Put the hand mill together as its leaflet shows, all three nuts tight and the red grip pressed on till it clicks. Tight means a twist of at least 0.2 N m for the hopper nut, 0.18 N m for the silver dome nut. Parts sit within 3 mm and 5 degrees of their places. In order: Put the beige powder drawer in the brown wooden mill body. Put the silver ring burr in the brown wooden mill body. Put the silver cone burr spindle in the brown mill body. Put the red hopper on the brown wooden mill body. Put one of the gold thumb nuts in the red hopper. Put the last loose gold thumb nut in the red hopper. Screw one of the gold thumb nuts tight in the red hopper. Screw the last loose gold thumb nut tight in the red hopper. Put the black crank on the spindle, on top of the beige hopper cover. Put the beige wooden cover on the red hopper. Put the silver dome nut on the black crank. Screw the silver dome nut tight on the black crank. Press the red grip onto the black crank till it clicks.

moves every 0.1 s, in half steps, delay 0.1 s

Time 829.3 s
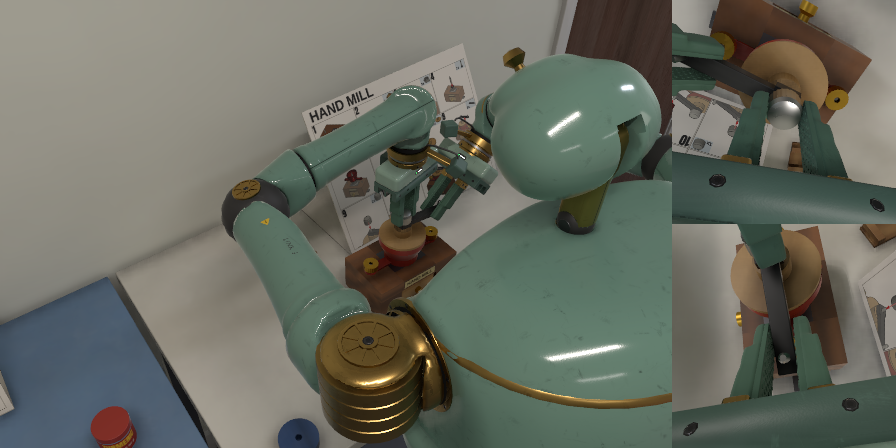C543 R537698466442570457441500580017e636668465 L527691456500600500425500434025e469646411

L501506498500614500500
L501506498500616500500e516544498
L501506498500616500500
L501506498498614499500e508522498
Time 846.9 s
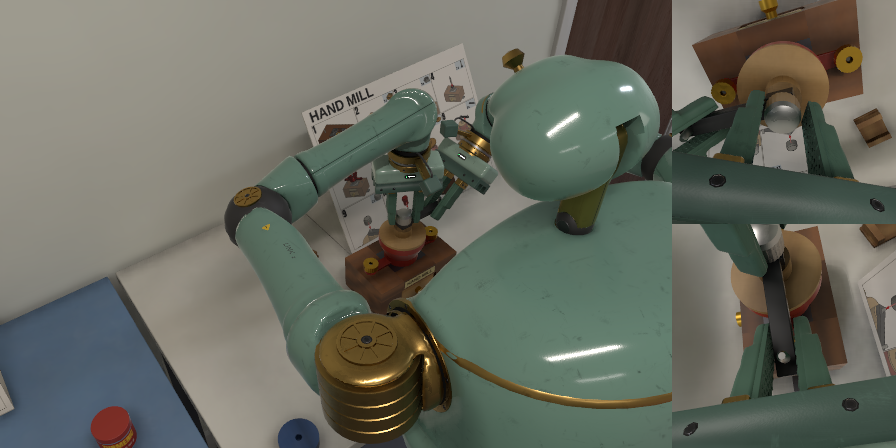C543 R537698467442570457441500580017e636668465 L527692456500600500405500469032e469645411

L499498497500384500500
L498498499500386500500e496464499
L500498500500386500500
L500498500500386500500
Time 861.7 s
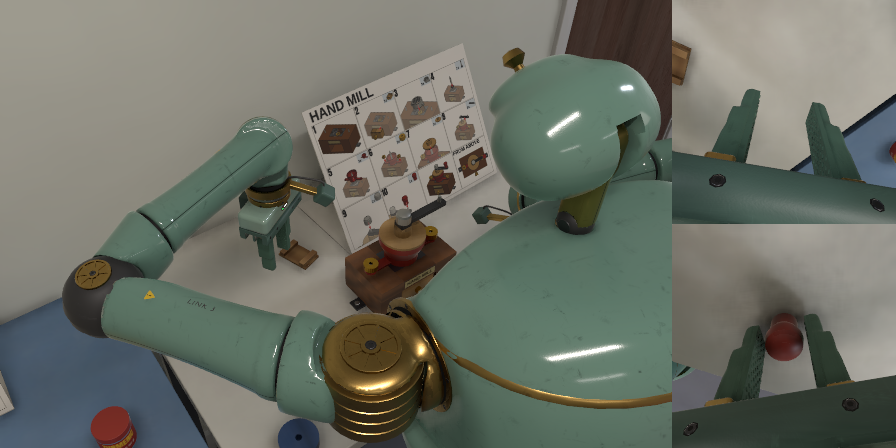C543 R578730450500600500531500595027e648662462 L473685429500600500459500409038e431637369

R500498500
hold
hold
R497478501
R492454505
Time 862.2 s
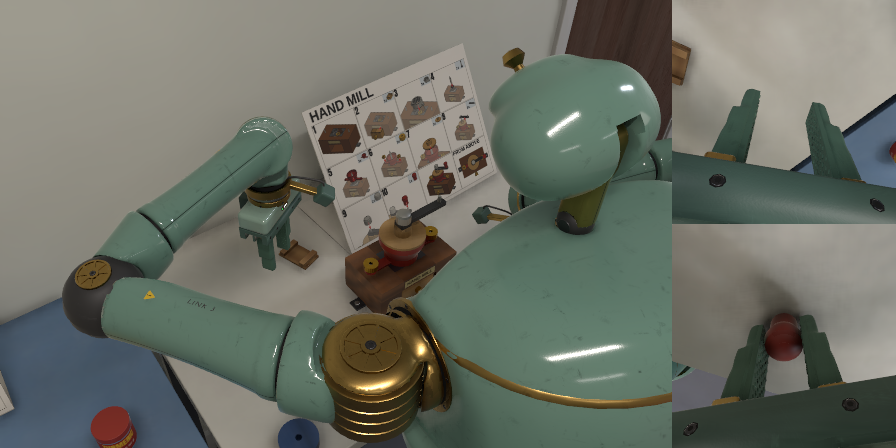C543 R578730450500600500531500595026e648662462 L473685429500600500459500409038e431637369

R475430512 L500498500
R457418522
R446414527500502500500
R445412529
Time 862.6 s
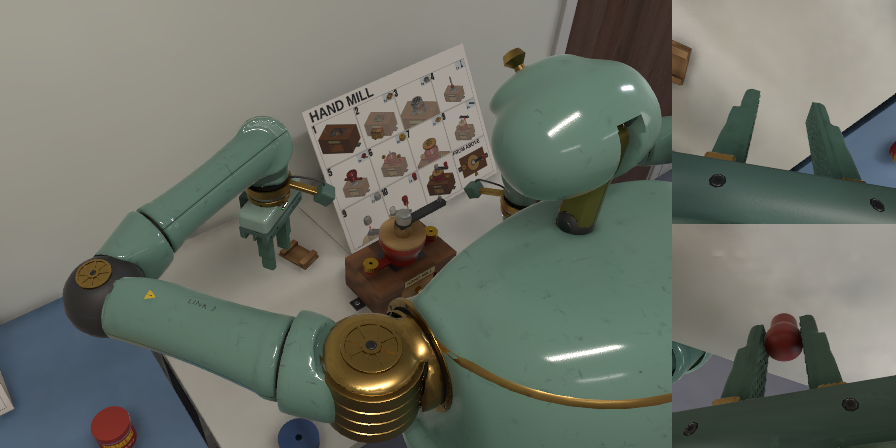C543 R570712455500600500532500595026e641654468 L473685429500600500459500409038e431637369

R445412529
R444412528
R443412529500502500500
R443414529
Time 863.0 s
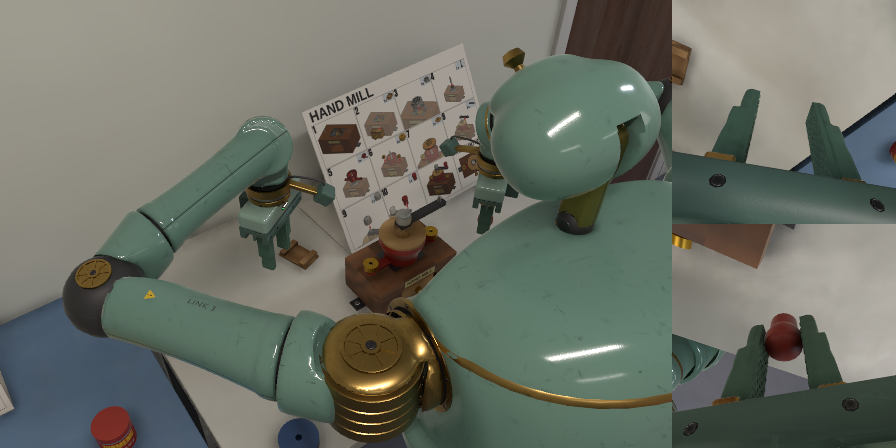C543 R560696460500600500533500595026e633645472 L473685429500600500459500409038e431637369

R439422532500502500500
R435432534
R440452530500502500500
R450474525502502501500e456490502
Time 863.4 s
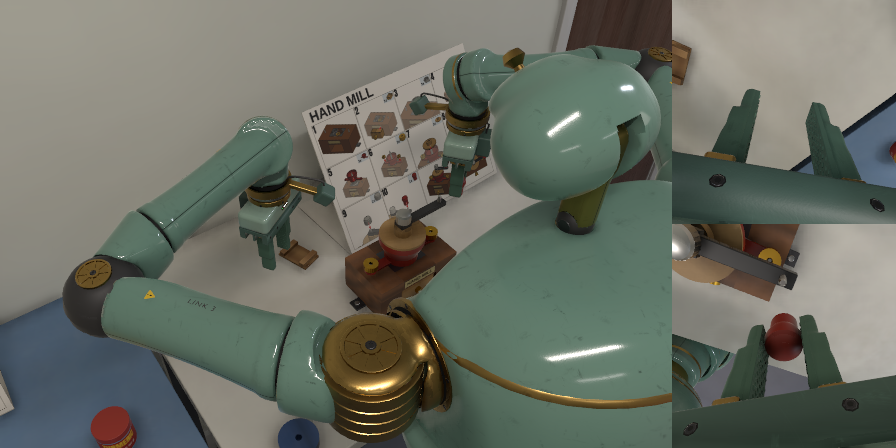C543 R547681467500600499534501594026e620633474 L473685429500600500459500409038e431637369

R472490513e473502501
hold
hold
hold
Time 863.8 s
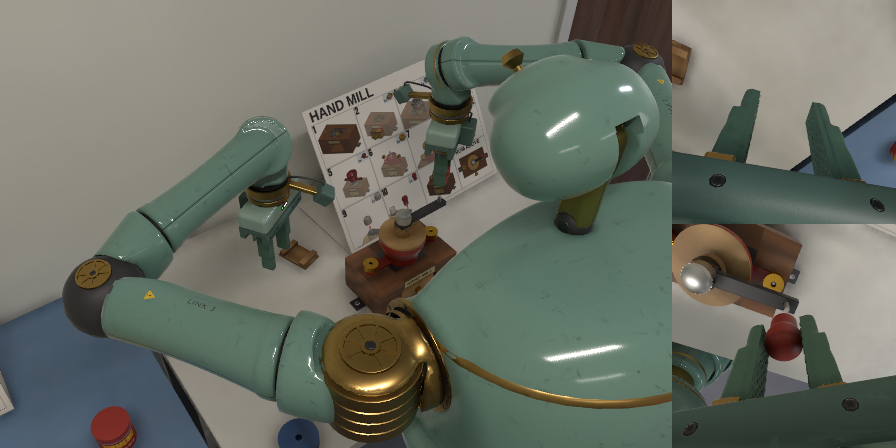C543 R542679470500600500535500594026e613632475 L473685429500600500459500409038e431637369

R502512501
R503526502
R504532501
R503530499
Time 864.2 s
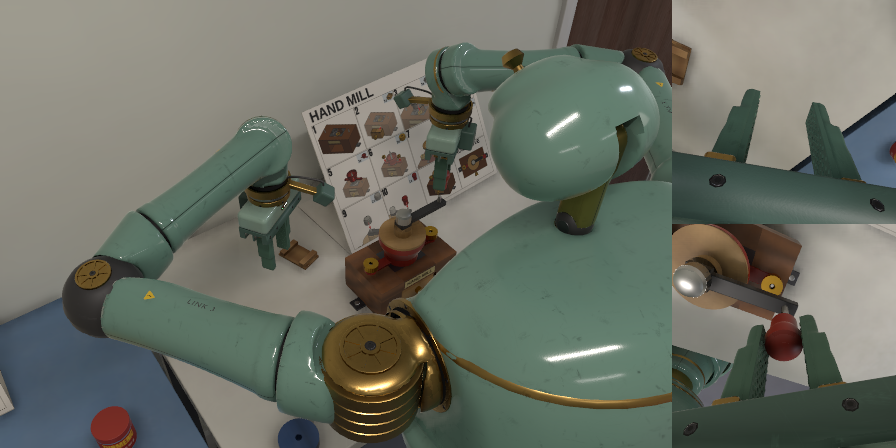C543 R542682470500600500535500594026e614634475 L473685429500600500459500409038e431637369

R501526498
R501522498
R501518498
R501516498
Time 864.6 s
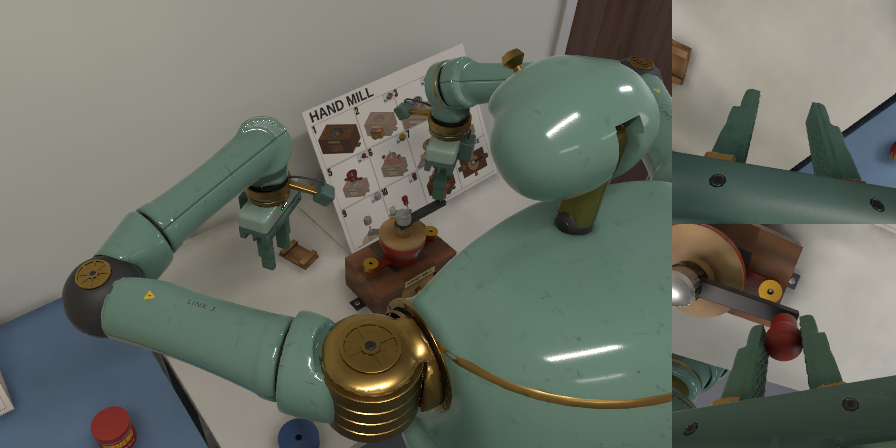C543 R542688470500600500535500594026e614638475 L473685429500600500459500409038e431637369

R500514500
R500512500
R501510498
R501508498
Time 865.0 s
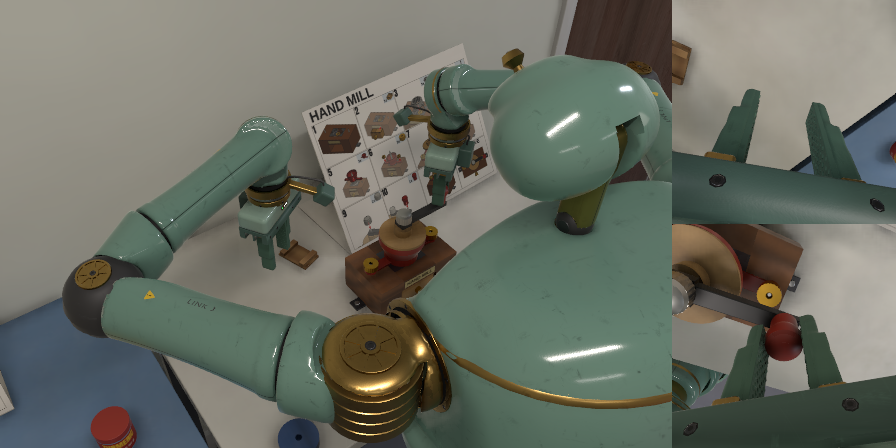C543 R542691470500600500535500594026e614640475 L473685429500600500459500409038e431637369

R499506497
hold
hold
R499496497
R499488497
